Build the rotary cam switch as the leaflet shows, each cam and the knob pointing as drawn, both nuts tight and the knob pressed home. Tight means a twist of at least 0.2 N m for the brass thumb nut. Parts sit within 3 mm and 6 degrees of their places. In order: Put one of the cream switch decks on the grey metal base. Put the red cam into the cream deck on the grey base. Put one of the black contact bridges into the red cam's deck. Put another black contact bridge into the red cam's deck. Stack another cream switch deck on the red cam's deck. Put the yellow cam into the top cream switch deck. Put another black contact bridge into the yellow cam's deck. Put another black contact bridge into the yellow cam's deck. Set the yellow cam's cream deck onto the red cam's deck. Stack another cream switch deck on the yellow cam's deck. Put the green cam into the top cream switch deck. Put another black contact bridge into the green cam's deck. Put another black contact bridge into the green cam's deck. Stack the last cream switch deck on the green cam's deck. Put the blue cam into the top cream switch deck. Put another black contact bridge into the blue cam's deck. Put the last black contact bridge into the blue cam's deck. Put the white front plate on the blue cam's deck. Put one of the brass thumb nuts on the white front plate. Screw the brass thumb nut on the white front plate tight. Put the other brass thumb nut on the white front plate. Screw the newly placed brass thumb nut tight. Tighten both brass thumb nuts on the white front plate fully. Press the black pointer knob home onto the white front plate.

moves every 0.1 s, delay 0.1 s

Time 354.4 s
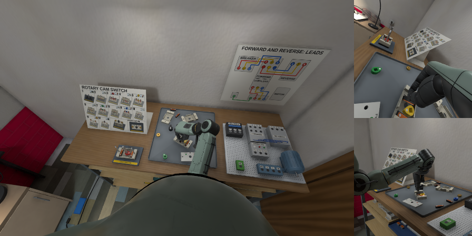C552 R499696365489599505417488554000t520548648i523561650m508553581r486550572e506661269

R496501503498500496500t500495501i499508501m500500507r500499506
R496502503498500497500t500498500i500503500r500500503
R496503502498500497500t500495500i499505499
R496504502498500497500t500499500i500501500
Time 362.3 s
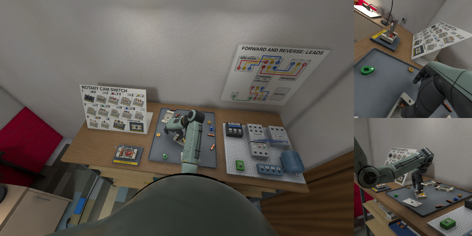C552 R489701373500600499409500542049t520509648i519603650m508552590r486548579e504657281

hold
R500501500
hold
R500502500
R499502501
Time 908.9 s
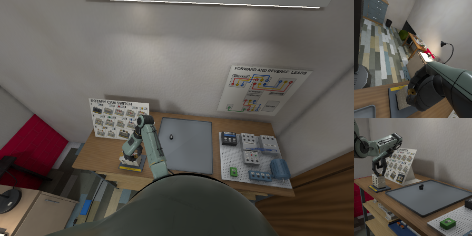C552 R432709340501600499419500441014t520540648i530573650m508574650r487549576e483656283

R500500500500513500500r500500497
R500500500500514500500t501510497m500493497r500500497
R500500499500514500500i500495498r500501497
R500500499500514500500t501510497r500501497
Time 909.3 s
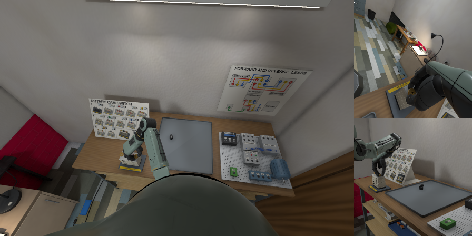C552 R432709340501600498409500459013t520540648i530572650m508573650r487549572e486658277

R501500499501515500500t501511497r500501497
R501500499501515500500t502513497i499496499m500492497
R501500499500515500500t502513496r500501498
R501500499500515500500t503514496i499495499r500502499
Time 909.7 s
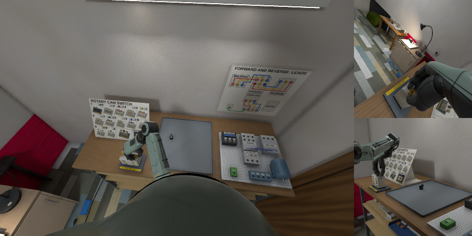C552 R432709340501600499401500484013t519541648i531572649m508573650r487550568e489661269

R500500499500516500500m499491496
R500500499500516500500t502513496
R500500499500516500500
R500500499501516500500
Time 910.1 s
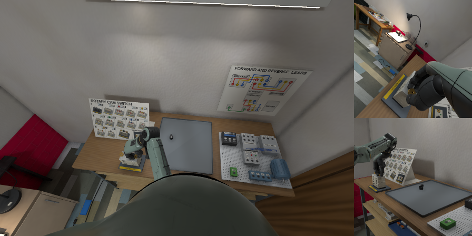C552 R432709340500600498400500505013t520541648i531572650m508573650r487552568e491662264

R500500499501517500500
R500500499500517500500
R500500499500517500500
R500500499500517500500
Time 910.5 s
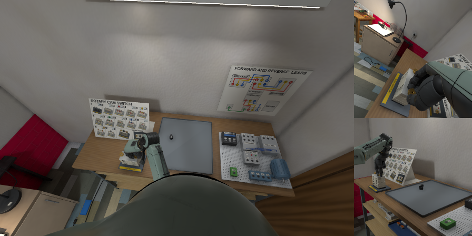C552 R432709340500600498405500531012t519541648i531572650m508572650r487552568e493663257

R500500499500517500500
R500500499501517500500
R500500499501517500500
R499500499500518500500
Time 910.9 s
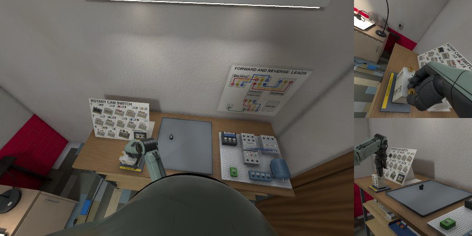C552 R432709340499600499416500555012t519541648i531572650m508572650r487552568e495664250

R499500499500518499500
R500500499500517499500t504513496i498494498
R500500499500518500500
R499500499500518500500
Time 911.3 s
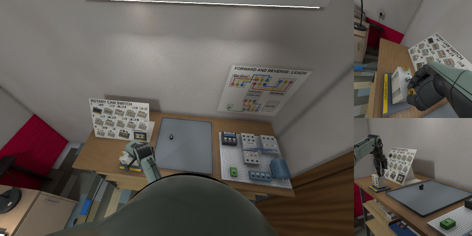C552 R432709340499600499434500575012t520541648i531572650m508572650r487552568e497664246

R499500499501517500500
R500500499501517500500
R500500499500518499500
R499500499499518499500
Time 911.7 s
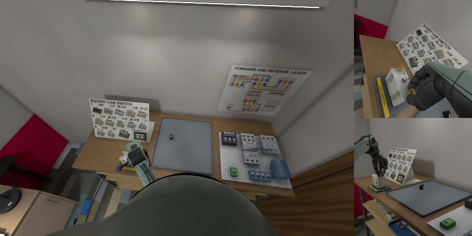C552 R432709340498600500457500590012t520541648i531573650m508572649r487552568e498664244

R499500499500518500500
R499500499500517500500
R499500499500517499500
R499500499500517499500
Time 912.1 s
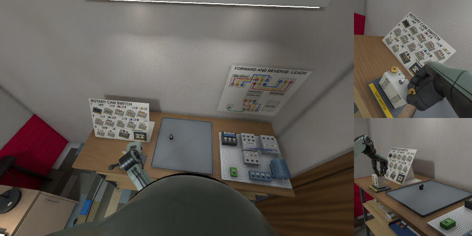C552 R432709340498600500486500599012t520541648i531573650m507572649r487552568e496664245

R499500499500517500500
R499500499499517500500
R499500499499517499500
R499500499499517499500
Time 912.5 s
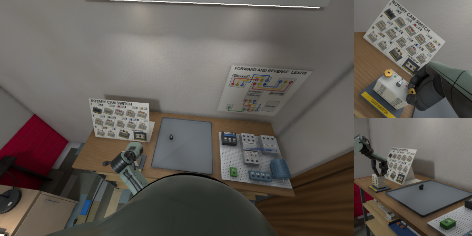C552 R432709340498600500510500600012t520542648i531573650m507572649r487552568e494664247

R499500499499516499500
R499500499500516500500t501512496
R499500499500516500500
R499500499499515499500
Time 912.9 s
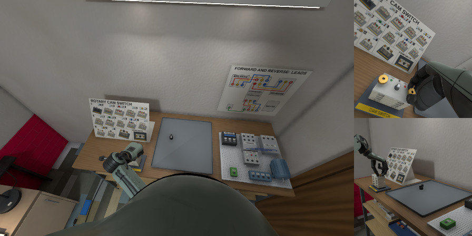C552 R432709340498600501534500594012t520542648i531573650m507572649r487552568e490664251

R499500500499515499500
R499500500499515500500
R499500499499515500500
R499500499499515499500
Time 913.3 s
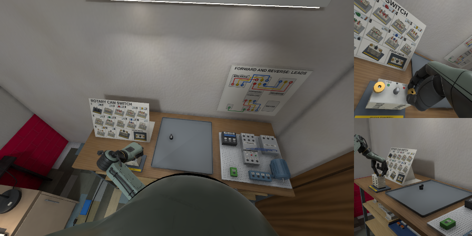C552 R432709340498600501555500583012t520542648i531573650m507572649r487552568e484663255

R499500500499514499500
R499500500499513500500
R500500499500513500500
R500499500500513500500
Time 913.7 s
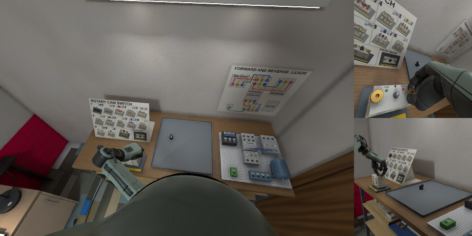C552 R432709340499600501572500570008t520543647i530571649m507570649r487552568e479661260

R500499500499513500500
R500499500499512500500
R500500500500512500500
R500500500500511500500
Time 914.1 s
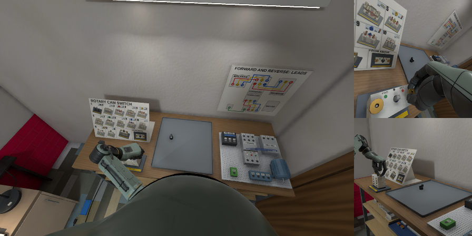C552 R432709340499600501584500554008t520543647i530571649m508570649r487552568e474660263

R500499500499506499500
hold
R500500500500500500500
hold
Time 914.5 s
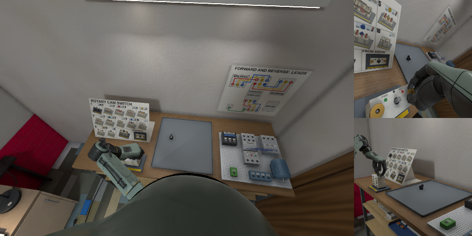C552 R432709340500600501588500548008t520543647i530571649m508570649r487552568e472659266

hold
Rt500507498m500496498
Rt500502499i500498499m500499499
Rt500499500i500501500m500501500
hold
Rt500499500i500501500m500501500
Ri500501500m500501500
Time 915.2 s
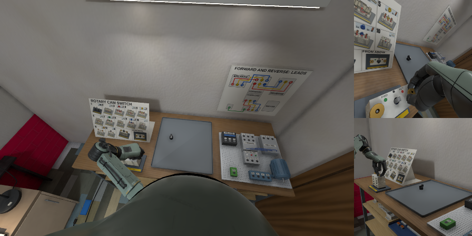C552 R432709340499600501588500548012t520541647i531573649m508572649r487552568e472659266

Rt500497500i500503500m500503500
Rt500493500i500508500m500509500r500499503
Rt500492501m500510501r500499506
Rm500506501r500499506
Rt499496501r500499506
Rm501500500r500498505
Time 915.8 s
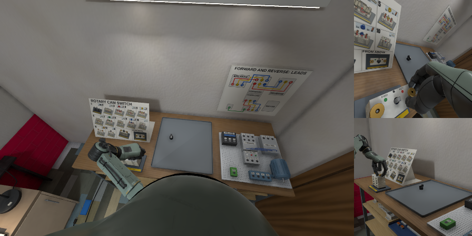C552 R432709340499600501588500548029t520533648i531581649m508581649r487551574e472659266

Rr500498505
hold
hold
hold
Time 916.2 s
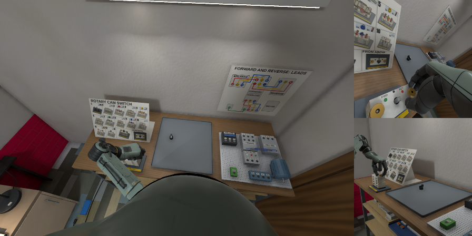C552 R432709340499600501588500548030t519532649i531581649m509581649r487548579e472659266

hold
R500500501500495500500
R501499501500490500500
R501499500500488500500
R500500500500488500500
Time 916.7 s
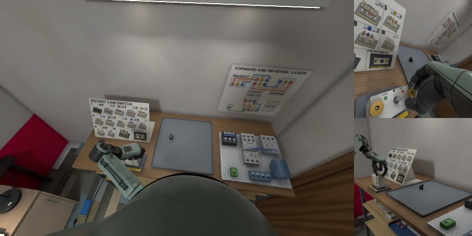C552 R432709340499600501583500556030t519532649i531581649m509581649r487548579e473659264

R500500500500487500500
R500500500500486500500
R500500499501486500500
R500499499501486501500
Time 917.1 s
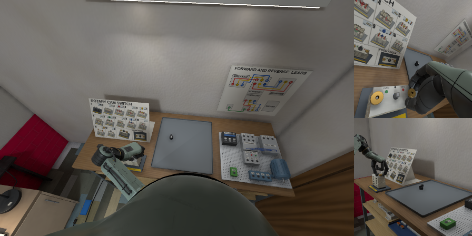C552 R432708340499600500569500572030t519532649i531581649m509581649r487548579e478661261

R501500499500486501500
R501500500500485500500
R501500500500485500500
R501500500500485500500
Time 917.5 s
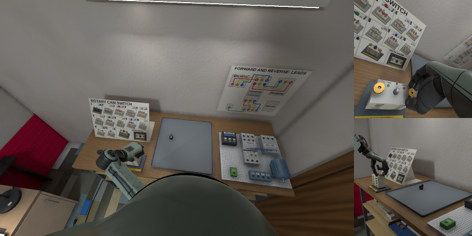C552 R432708340499600500551500586030t519532649i531581649m509581649r487548579e483663256

R500499500501484500500
R500499499501484501500
R500499499500484501500
R501500500500483500500
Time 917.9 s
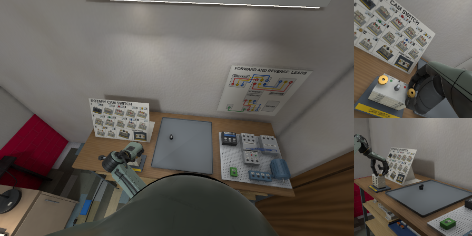C552 R432708340499600500529500596030t519532649i531581649m509581649r487548579e489664252

R501500500500483500500
R501500500500483500500
R500500500501483501500
R500500499500483501500
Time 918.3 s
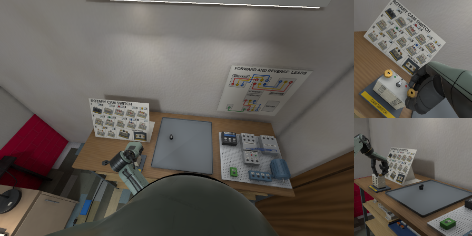C552 R432708340499600500502500600030t519532649i531581649m509581649r487548579e493664248

R500500499500483500500
R501500500500483500500
R501500500500482501500
R501500500500482501500
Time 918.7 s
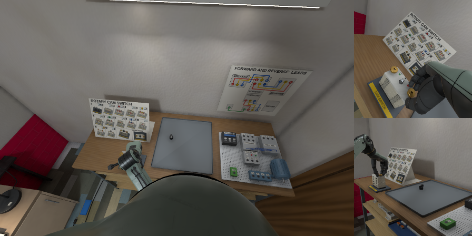C552 R432708340499600499472500596030t519532649i531581649m509581649r487548579e497664245

R501500500500482500500
R500500500500482500500
R500500500500482500500
R501500500500482500500
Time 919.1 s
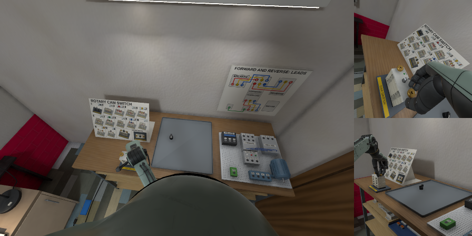C552 R432708340499600499449500586030t519532649i531581649m509581649r487548579e497664244

R501500501500482501500
R500500500500482501500
R500500500500481500500
R501500501500482500500
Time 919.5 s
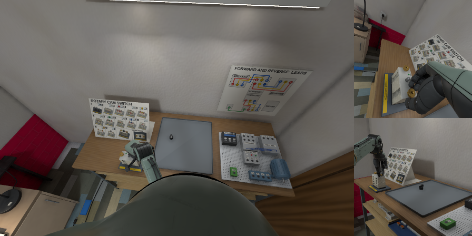C552 R432708340499600499427500569030t519532649i531581649m509581649r487548579e496664246

R501500501499482500500
R500500500499482500500
R500500501500482500500
R501500500500482500500
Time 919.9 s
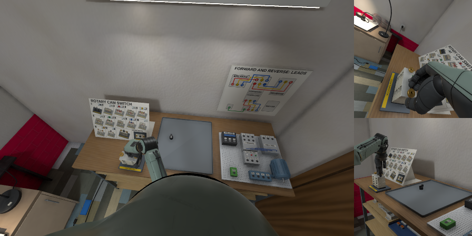C552 R432708340500600499409500542030t519532649i531581649m509581649r487548579e494664252

R500499500500483500500
R500500501500483500500
R500500501499483500500
R501500500499483500500
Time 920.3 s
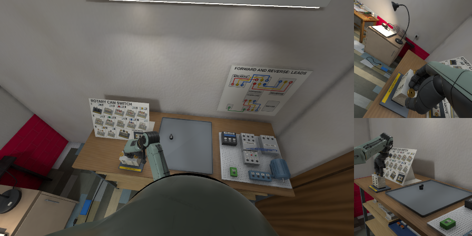C552 R432708340500600499401500516030t519532649i531581649m509581649r487548579e492663260

R501500500500483500500
R500500501500483500500
R500500500499483499500
R500500500499484499500m500500501
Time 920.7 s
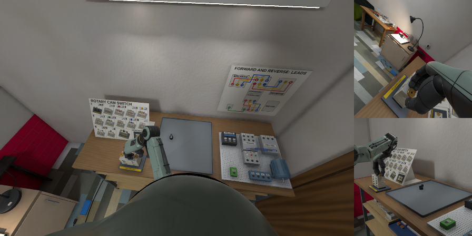C552 R432708340500600499401500490030t519532649i531581649m508581649r487548579e490661267

R499500501500484500500
R500501501500484500500
R500501500499485500500
R500500500499485500500m499500500
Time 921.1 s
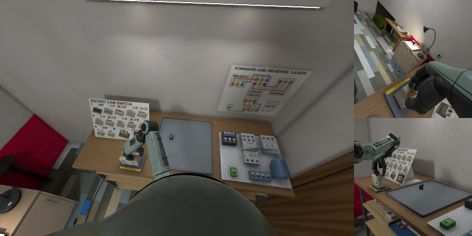C552 R432708340500600499405500469030t519532649i531581649m509581650r487548579e488660273

R500500500500486500500
R500500500500486500500
R500500500500486499500
R500500501500487499500m501500500
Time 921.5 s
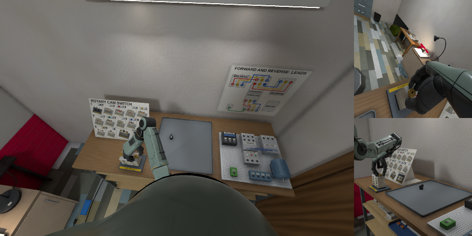C552 R432709340500600499414500448030t519532649i531581649m508581650r487548579e485658279

R500500500500487500500
R500500500500487500500
R500501500500488500500
R500500501500489500500
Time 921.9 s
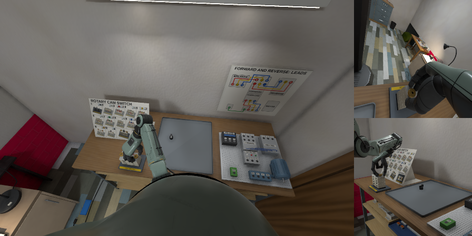C552 R432709340501600500428500431030t519532649i531581649m509581650r487548579e482655285

hold
hold
R500500500500500500500
hold
hold
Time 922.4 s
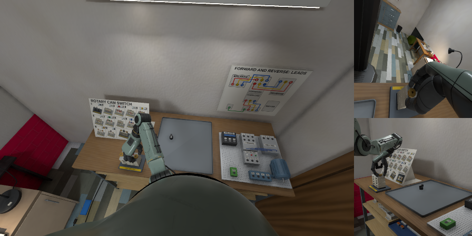C552 R432709340501600500432500427030t519532649i531581649m509581650r487548579e481654286

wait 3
Rt500501500m500499500
Ri500501501
Rt500505499i500499500m500497499r500500499
R500500499t501510498i500496499m499495498r500500497
Rt501515496i499494498m499493497r500500496
Ri499494499m499494498
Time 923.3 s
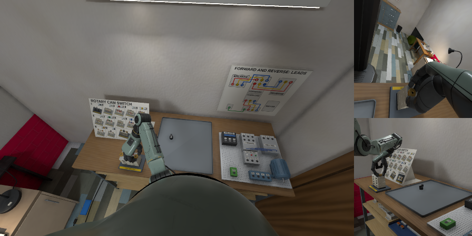C552 R432709340501600500432500427020t520538648i530577649m508576648r487548577e481654286

Rt501511497r500500497
R499499499500504500500m500495499r500500497
R499499499500508500500t501511497i500497499r500500497
R500500499500511500500t501512497m500494498r500501497
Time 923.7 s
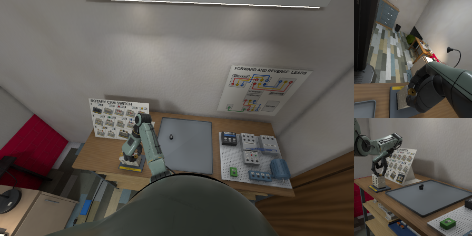C552 R432709340501600500428500431018t520538648i530575649m508575649r487548573e482655285

R500500499500512500500m500494498r500501497
R500500499500513500500r500501497
R500500499500513500500r500501497
R500500499500513500500i500497500m500493498
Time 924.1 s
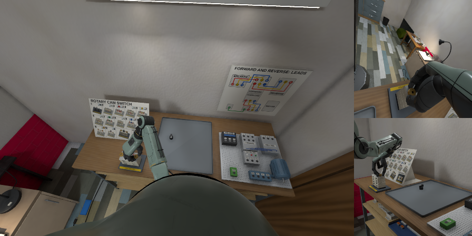C552 R432709340501600499417500444017t520539648i530575648m508576649r487550570e484656281

R500500499500514500500t501512497r500501498
R500500499500514500500
R500500499500514500500
R500500499500515500500t501513496i499496499m499492497r499501500
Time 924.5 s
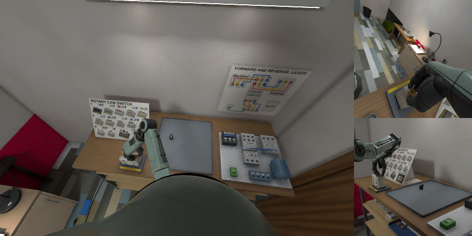C552 R432709340501600499406500466017t519539648i531574649m508576649r487551567e487659274

R500500500500515500500
R500500500500515500500
R500500500501515500500
R500500500501516500500
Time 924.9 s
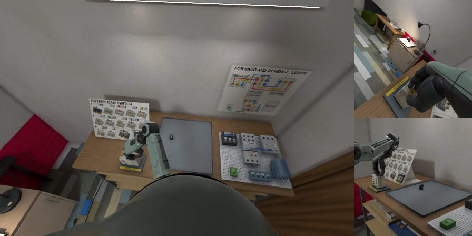C552 R432709340501600498401500488017t519539648i530574649m508576649r486552568e490661268

R499500500500516500500
R500500500500516500500
R500500500501516500500
R500500500501517500500
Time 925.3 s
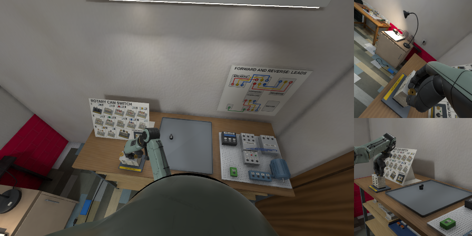C552 R432709340500600498401500510017t519539648i530574649m508575649r486552568e491662262

R500500500500517500500
R500500500500517500500
R500500500501517500500
R500500500501517500500
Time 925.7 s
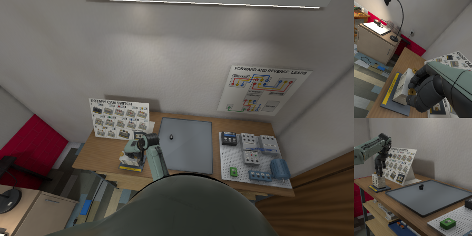C552 R432709340500600499408500539017t519539648i530574649m508575649r486552568e494664253

R500500500500517500500
R500500500500517500500
R500500500501518500500
R500500500501518500500
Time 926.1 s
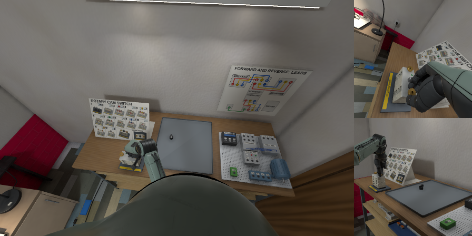C552 R432709340499600499420500559017t520539648i530574649m508575649r486552568e495664249

R500499501500517500500
R500500501500517500500
R500500500500518500500
R500499500500518500500
